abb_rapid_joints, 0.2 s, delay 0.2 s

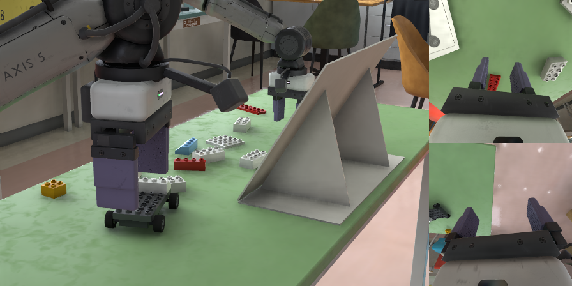R joints 27 61 -17 123 74 -114 41, 402 -382 922, 0 0 -100, 0 -100 0, 94. L joints 64 70 -89 81 85 -66 -98, 477 548 753, 0 0 -100, -94 33 0, 44. Torso joints 268. Base. Camera 602 -986 1151, -19 94 -29, 98 20 2
T_ROB_R: MoveAbsJ [27.3,60.6,-17.5,122.9,73.8,-114.2,40.8], vmax, fine, tool0;
T_ROB_R: g_MoveTo 94.0;
T_ROB_L: MoveAbsJ [64.4,70.4,-88.6,80.9,85.2,-66.4,-98.0], vmax, fine, tool0;
T_ROB_L: g_MoveTo 43.6;
Set_torso [268.1];
Set_base [0.0,0.0,0.0];

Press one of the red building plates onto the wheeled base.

T_ROB_L: MoveAbsJ [63.3,63.1,-85.1,54.3,91.7,-67.6,-122.7], vmax, fine, tool0;
Set_base [0.0,-0.2,0.0];
